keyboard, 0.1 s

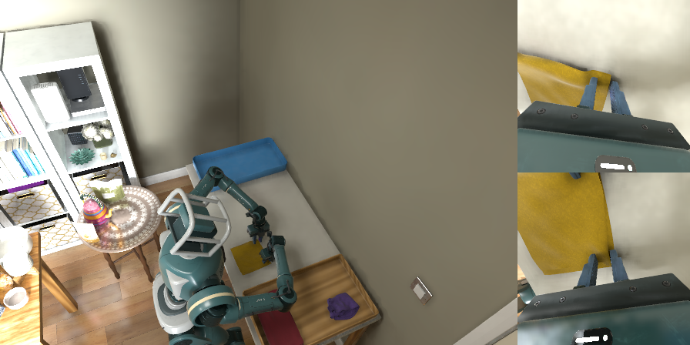R 115 1674 933, -18 98 8, 88 13 46, 24. L 65 1674 1048, -1 99 -15, 90 8 43, 25. Base. Camera 2451, 3 73 68, 100 -4 0

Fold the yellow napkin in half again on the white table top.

R> d1 r2 L> d1 r2
